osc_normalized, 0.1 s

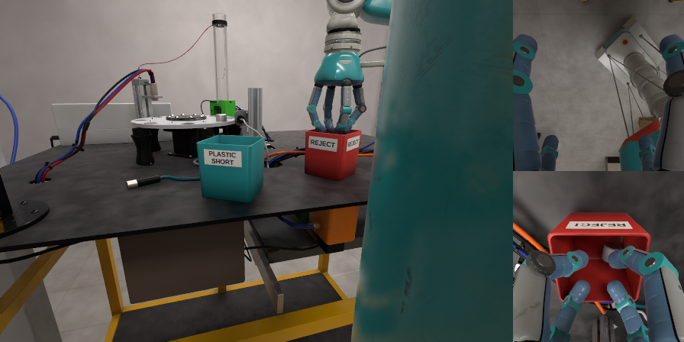R 227 -557 91, 1 0 -100, 84 54 1, 30, tips 0 -22 123, 21 0 123, 0 21 123, -21 0 123. L 419 -7 248, 0 0 -100, 0 -100 0, 126, tips 0 73 123, 73 0 123, 0 -73 123, -73 0 123. Camera 123 -81 149, 48 -83 -30, -87 -50 0

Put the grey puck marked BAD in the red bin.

[0.003, 0.001, 0.034, 0.000, 0.000, 0.000, 0.34, 0.000, 0.000, 0.000, 0.000, 0.000, 0.000, 0.000, 0.000, 0.000, 0.000, 0.000, 0.000, 0.000, 0.000, 0.000, 0.000, 0.000, 0.000, -1.00, 0.000, 0.000, 0.000, 0.000, 0.000, 0.000, 0.000, 0.000, 0.000, 0.000, 0.000, 0.000]
